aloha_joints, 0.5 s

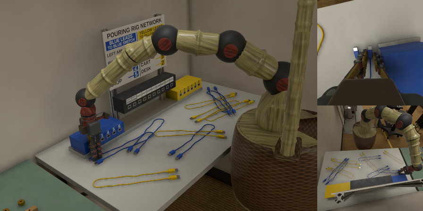R joints -17 56 16 58 0 50 -50, 759 223 20, 0 0 -100, 92 -40 0, 20. Torso joints 252. Base. Camera -66 1212 864, 40 -80 -44, -90 -42 -6
[-0.296, 0.980, 0.283, 1.004, 0.000, 0.867, -0.865, 0.15, 0.252, 0.000, 0.000, 0.000]

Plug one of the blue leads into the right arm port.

[-0.294, 0.976, 0.287, 1.010, 0.001, 0.861, -0.867, 0.08, 0.252, 0.000, 0.000, 0.000]
